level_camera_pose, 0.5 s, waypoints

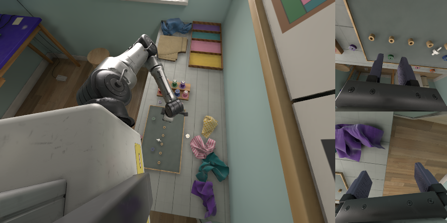R 194 666 -345, 0 100 0, 20 0 -98, 94. L -9 706 240, -25 96 7, -22 1 -98, 34. Head 79 69. Camera 814, 0 93 36, 100 0 0
R548666164500600500520500402094 L498676310475596507478501402034 E500500

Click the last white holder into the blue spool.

L484686276460591513469500405034
